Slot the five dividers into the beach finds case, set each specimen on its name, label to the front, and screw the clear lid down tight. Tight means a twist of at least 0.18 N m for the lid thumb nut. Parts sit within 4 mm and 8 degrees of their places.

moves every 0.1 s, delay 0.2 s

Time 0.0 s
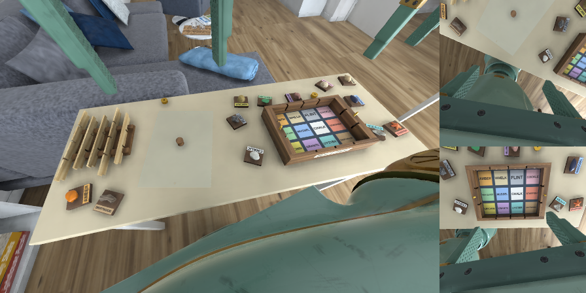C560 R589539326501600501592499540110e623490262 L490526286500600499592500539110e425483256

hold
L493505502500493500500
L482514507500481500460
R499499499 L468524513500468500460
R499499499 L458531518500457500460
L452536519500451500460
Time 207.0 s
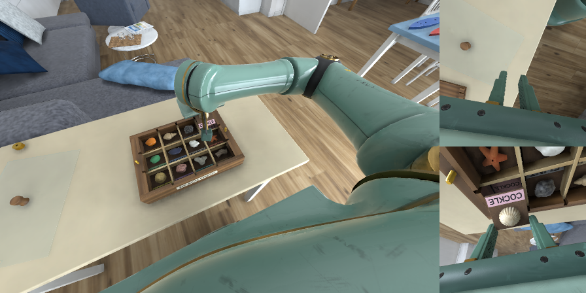C560 R490591335490583555406510466055e563556327 L387567236500600500545500411022e380536167

R501510498e501511497
R501513497e500513496
R501512497
R500507498
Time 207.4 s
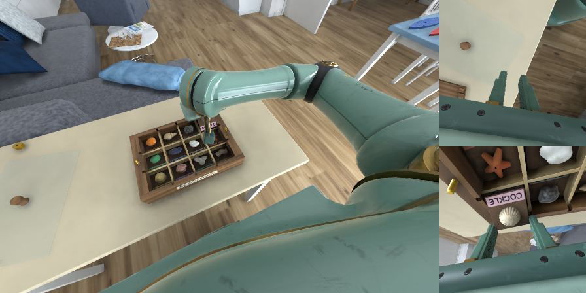C560 R491594334490583555406510466055e564560326 L387567235500600500545500411022e380536167

hold
hold
hold
R501501497499501500514
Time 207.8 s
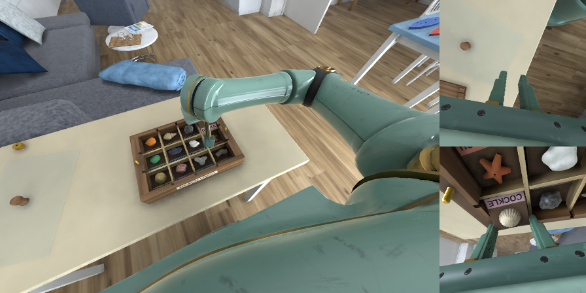C560 R491596334490583555407511466055e564561325 L387567235500600500545500411022e380536167

R501501497499501500507
hold
hold
R500497500
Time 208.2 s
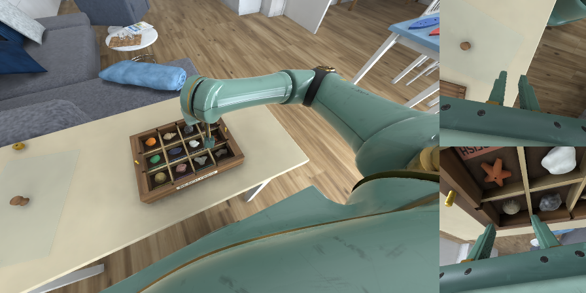C560 R491596333490583555406511467062e564561325 L387567235500600500545500411022e380536167

R501492500
R501487500
R500484500
R500487500
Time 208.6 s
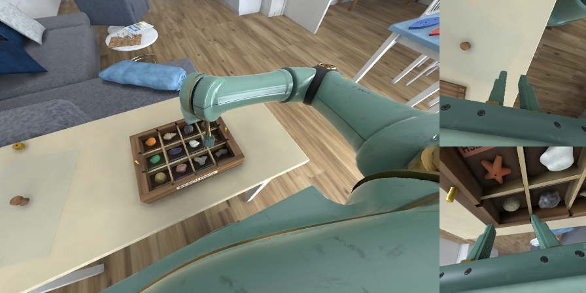C560 R491593334490583555406510467062e564559326 L387567235500600500545500411022e380536167

R500493500
hold
hold
R510489498497500499500 L494506511500502500500
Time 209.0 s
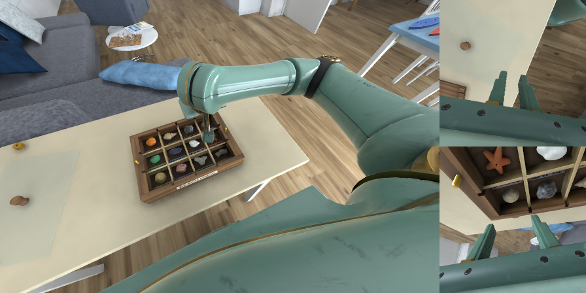C560 R491590334490583555406510467062e564556327 L387567235500600500545500411022e380536167

R523479495494500499500 L486513525500505500518
R540477493491500498500 L479520538500508500500
R554480491489501497500 L475526546500510500500
R564483489488501497500e562483487 L473531549501511501500
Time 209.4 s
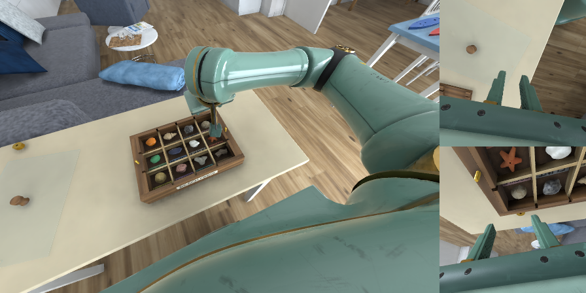C560 R500583332491587548406509466062e572549328 L382572245501600499540499408040e377534174

R567486488487501497500 L475534546501510501500
R568487487487501497500 L480535536501509501500
R568488487487501497500 L486533525501507501500
R568488487487501497500 L492529514501506501500
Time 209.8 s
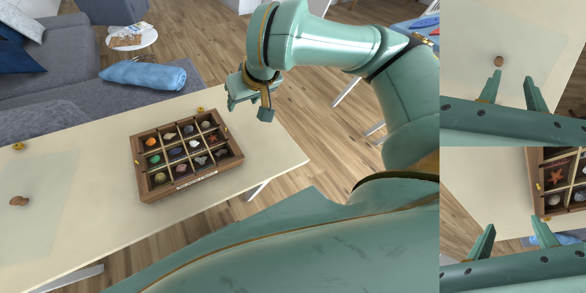C560 R527577327494594533406506466062e599542319 L372586263501600499526499403040e372535191

R568488487487501497500 L496523507501504501500
R567488488487501497500 L499513502
R564488488487501497500 L500504500501501500500
R555489489489501497500 L500500499
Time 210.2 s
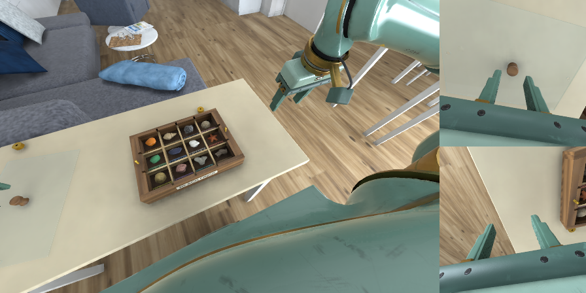C560 R555571322497599516406502466062e624535296 L370596268500600499520499402040e371537195

R545491491491500497500
R535494494493500498500
R526496496495501499500
R515497497497500499500
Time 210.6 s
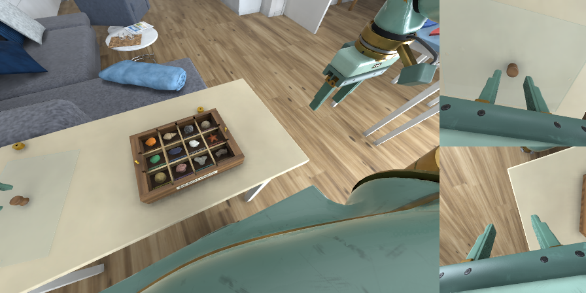C560 R574567318499600503406500466062e634530279 L370596268500600500520500402040e371537194

hold
hold
hold
hold
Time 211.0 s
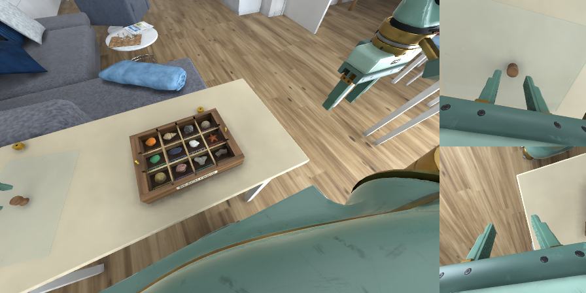C560 R578567317500600500406500466062e634530276 L370596268500600500520500402040e371537194

L501510500
L501520500500499500500
L501522500
L500517499
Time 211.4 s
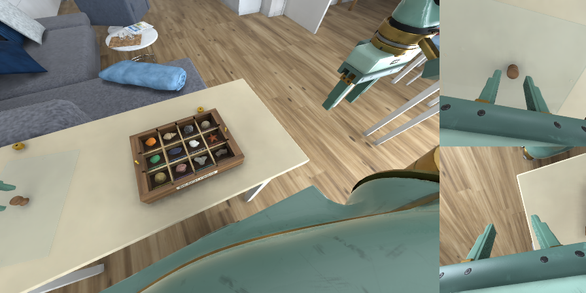C560 R578567317500600500406500466062e634530276 L370600268500600500520500402040e371538195

L500513499
L500510499
L500506500
hold
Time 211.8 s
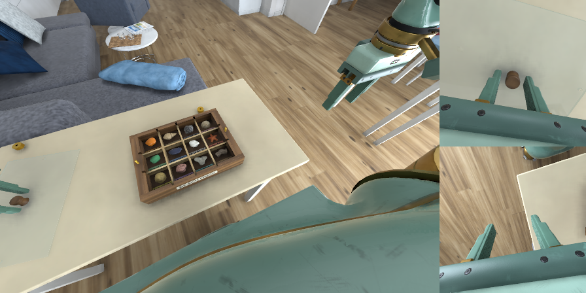C560 R578567317500600500406500466062e634530276 L370606268500600500521500402040e371540195

hold
hold
L501499499500500500460
hold
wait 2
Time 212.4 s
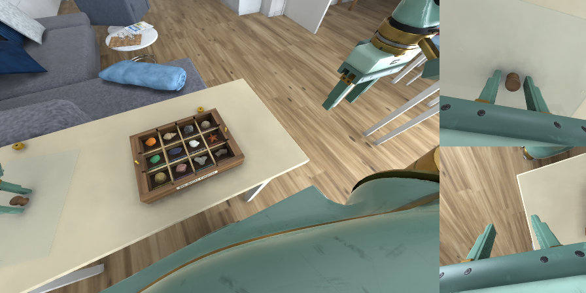C560 R578567317500600500406500466062e634530276 L370607268500600500521500402026e371540195

L500497500
L500492500
L500484500
L500476500
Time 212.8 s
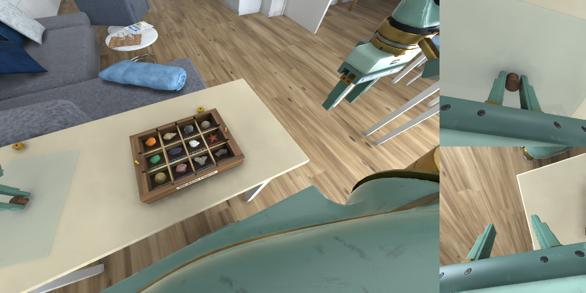C560 R578567317500600500406500466062e635530276 L370606267501600500521500402023e372539195

L500477500
L500487500
hold
hold
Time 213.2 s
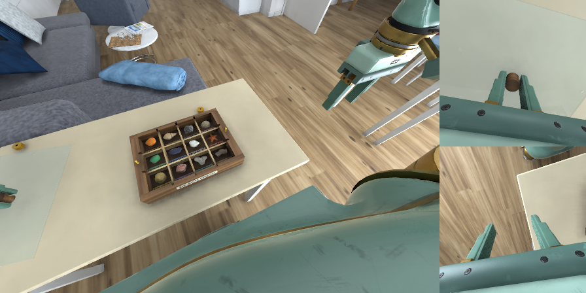C560 R578567317500600500406500466062e634530276 L370598268500600500521500402023e371538194

L500491500
L502482500500501500500e500494499
L509474502500505500500e500492502
L520471506500511500500e499491507
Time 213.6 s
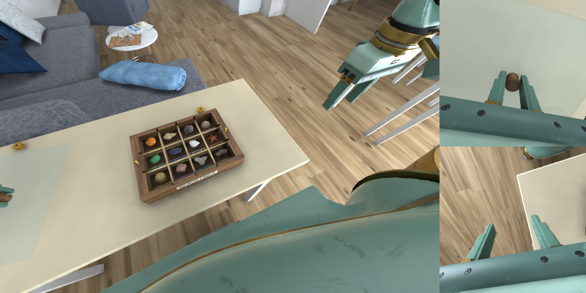C560 R578567317500600500406500466062e635530276 L370595268500600500520500402023e372537194

R501500500 L538475514500517500500
L554482520500521500500
L564489523500523500500
L567494524500523500500
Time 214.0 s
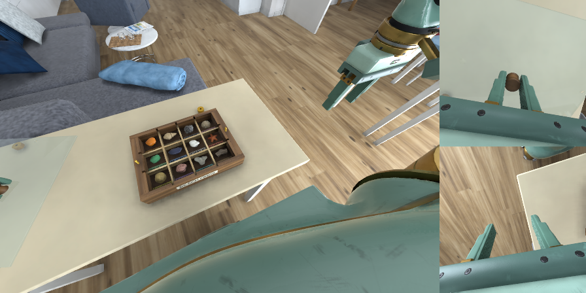C560 R578567317500600500406500466062e635530276 L385585273500600500497500400023e371534201

L569498524500523500500
L569499525500524499500e510496556
L569499524500524499500
L568498524501524499500
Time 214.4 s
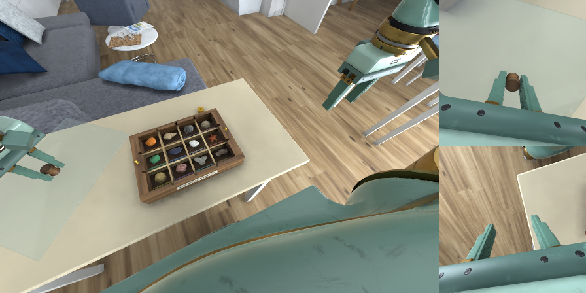C560 R578567318500600500406500466062e634530276 L413584282499600499464499407023e373533222

L569499524501524499500
L569499525500524499500
L569499525500524500500
L569499524501524499500
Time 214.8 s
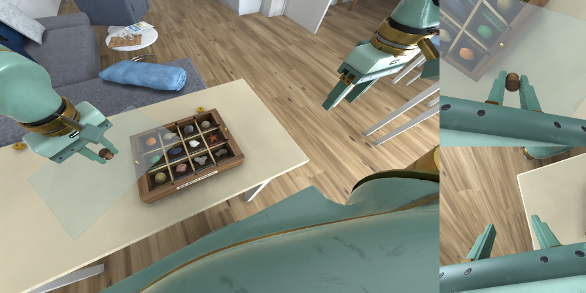C560 R578567318500600500406500466062e634530276 L442584292499600499434499425023e384532247

L565500523501522499500
L559501521501520499500
L547503516501516499500
L534505512501512499500
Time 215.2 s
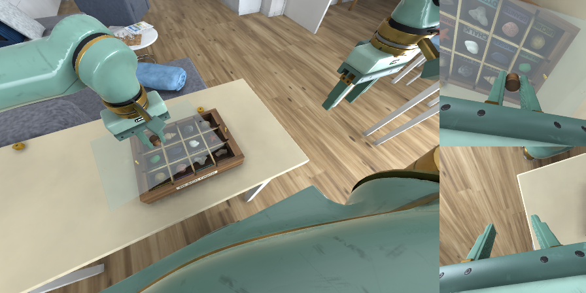C560 R578567318500600500406500466062e634530276 L468585301499600499414499450023e404530267

L519508507500507499500
L507509502
L501506500
hold
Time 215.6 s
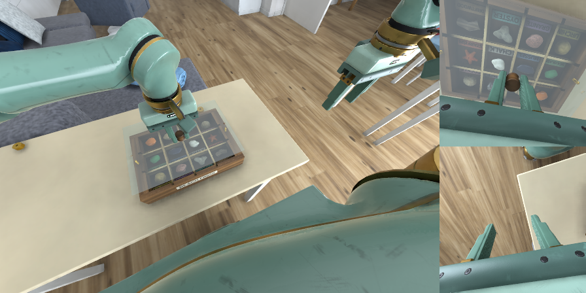C560 R578567318500600500406500466062e634530276 L478588305500600500408500460023e412532272

hold
hold
L502500496
L503502493501499500500
L502504495
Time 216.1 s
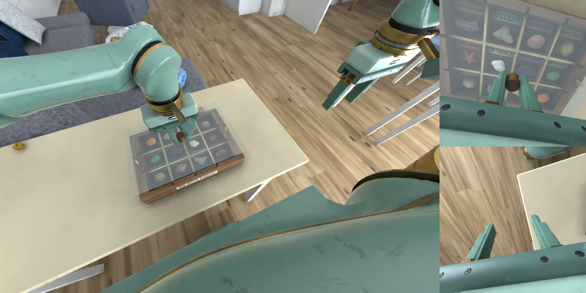C560 R578567318500600500406500466062e634530276 L478589304500600500408500460023e412533272

L501505498
L500506499
L500506499
L500505499
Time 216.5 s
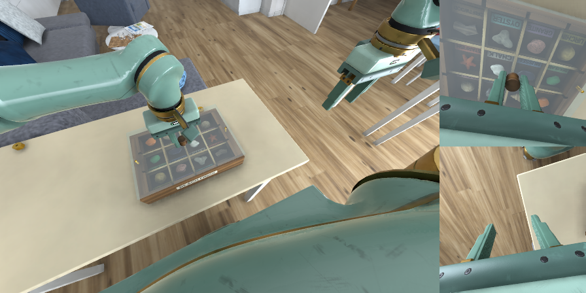C560 R578567318500600500406500466062e634530276 L479592303500600500409500459023e412535272

L500504500
L500502500
hold
hold
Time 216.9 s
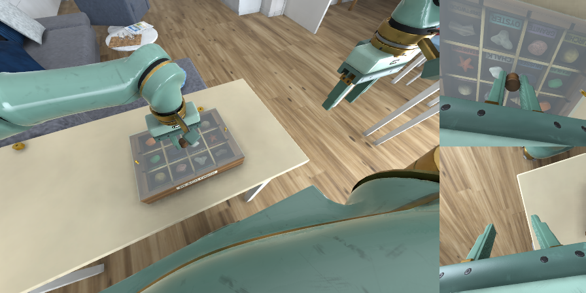C560 R578567318500600500406500466062e634530276 L479594303500600500409500459023e412536272

L500500499
R498500500 L500502499500500500515
R487502504500497500500 L500502499
R473504509500493500478 L500499500
R459507515500489500500 L500490500
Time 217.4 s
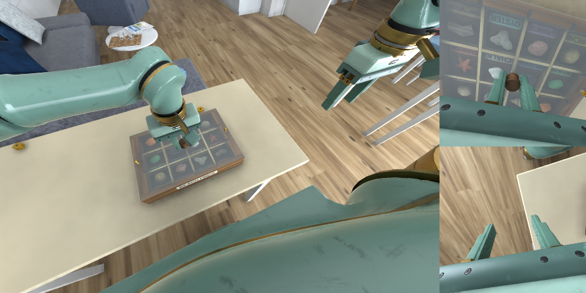C560 R576567318500600500406500465062e633530279 L479595303500600500409500459038e412536273

R448509519500487500500 L498480499
R442510521501485500500 L489476496
R439510522501484500500 L477477491
R439510521501485500500e447512548 L460481486
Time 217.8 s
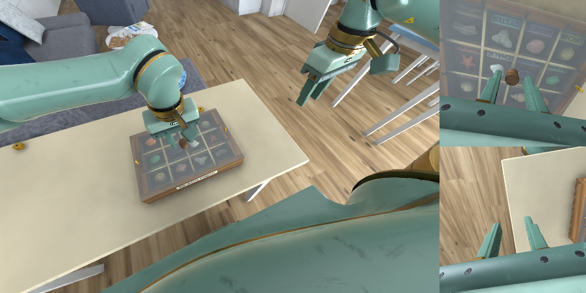C560 R556571326500600499414500448040e619538302 L477588302500600501409500459038e410532271

R439510521501485500500e446506540 L446484480
R439509521501484501500 L439486476
R438509522501484501500 L438487473
R438511522501484501500e440510523 L438490470499500501500
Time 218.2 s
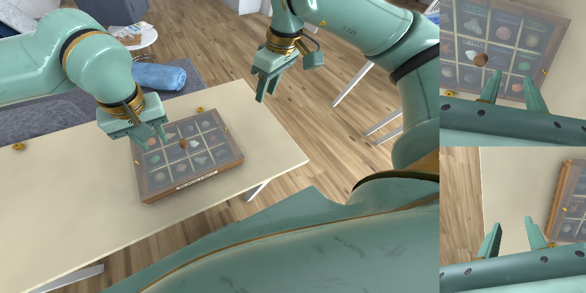C560 R530576336501600499428500430040e597543320 L456581296501600501409501459038e393527258

R439511522501484501500e440508517 L439490467
R441511521501485501500 L442490463
R444513520502486501500 L444489460
R453515517502487501500 L446490457
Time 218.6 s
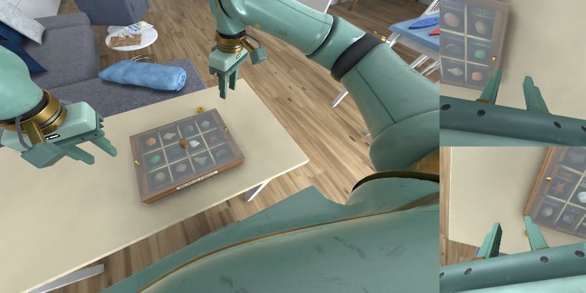C560 R505581345501600499446499416040e571546328 L431577283500600501409501459038e377525232

R464515514501489501500 L449490454
R476515510501492501500 L452490450
R486515506502495501500 L455490448
R494510503501497501500 L458490447
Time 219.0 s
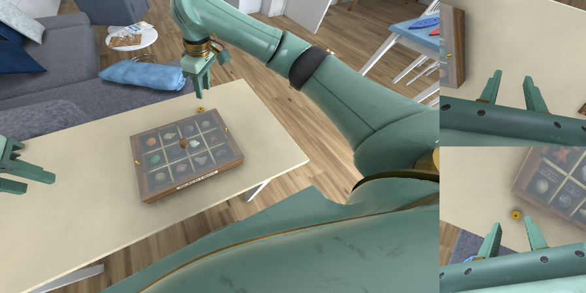C560 R489588351501600499460499408040e553553327 L409572264500600501409501459038e371527201

L462491448498500500500
L468492454
L474494462
L480495471
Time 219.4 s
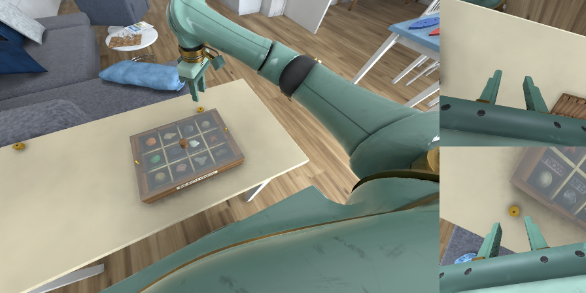C560 R487591352500600499463499407040e551555327 L392568243501600501409501460038e376535175

L485496479
L492498488
L497499495
hold
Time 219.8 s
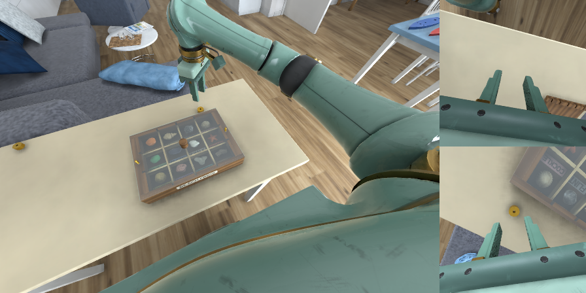C560 R487591352500600500462500407040e551555327 L386567234500600501409501459038e381538166

hold
R499512499
R497525499
R497530499
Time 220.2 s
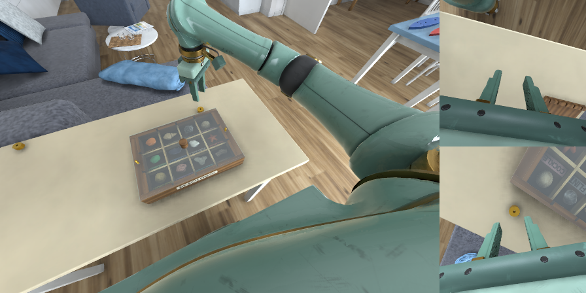C560 R487593352500600500462500407040e551557326 L385567234500600500409500460038e381538166

R498527499
R500522499
R500517500501500500500
R500513500
